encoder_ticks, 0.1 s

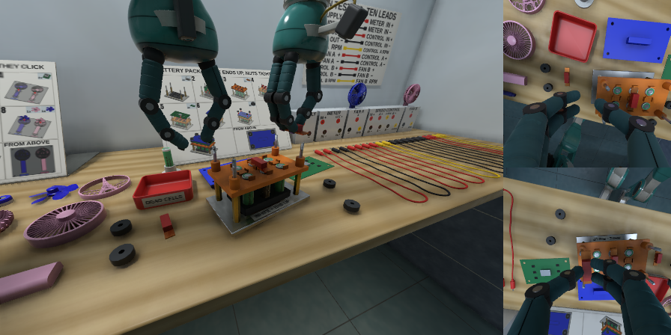R joints 111 57 -80 104 -80 86 133, 478 -110 151, 0 0 -100, -47 88 0, 8, tips 0 -13 145, 12 12 147, -12 12 147. L joints 99 45 -62 108 -89 99 22, 433 49 144, 0 0 -100, 46 -89 0, 20, tips 0 19 145, 12 -18 147, -12 -18 147. Torso joints 432. Head -6 25. Camera 195 -9 200, 90 -9 -42, -10 -99 0
3313,2698,1141,3227,1139,3023,3557,8,0,-13,145,12,12,147,-12,12,147,3180,2556,1344,3274,1034,3174,2297,20,0,19,145,12,-18,147,-12,-18,147,432,1980,2332

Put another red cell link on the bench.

3282,2799,1148,3282,1136,3019,3506,0,0,-2,140,12,3,143,-12,3,143,3224,2458,1328,3161,1022,3178,2289,20,0,19,145,12,-18,147,-12,-18,147,432,1980,2332
